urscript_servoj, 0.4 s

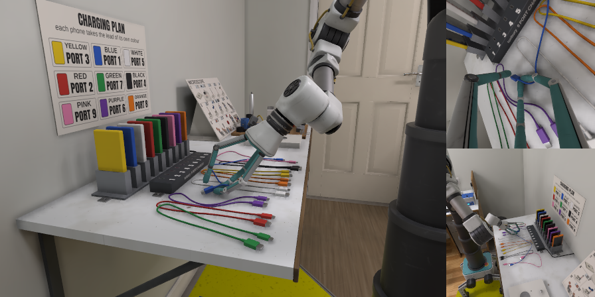R joints 33 40 -106 105 -23 -64 -76, 434 -66 16, 66 11 -74, -73 -13 -67, 17, tips 0 -31 200, 6 4 199, -6 3 200. Torso joints 521. Base. Camera 214 562 286, 30 -92 -25, -95 -30 -2
servoj([0.5816, 0.6929, -1.8584, 1.8365, -0.3951, -1.1143, -1.3242])
rq_move(230)
set_thumb([0.000, -0.031, 0.200])
set_index([0.006, 0.004, 0.199])
set_middle([-0.006, 0.003, 0.200])
set_torso([0.521])
set_base([0.000, 0.000, 0.0000])

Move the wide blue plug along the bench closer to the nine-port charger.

servoj([0.6068, 0.7480, -1.8686, 1.8429, -0.4141, -0.9777, -1.3270])
rq_move(232)
set_thumb([0.000, -0.031, 0.199])
set_index([0.006, 0.003, 0.199])
set_middle([-0.005, 0.002, 0.200])
set_base([0.000, 0.000, 0.0002])
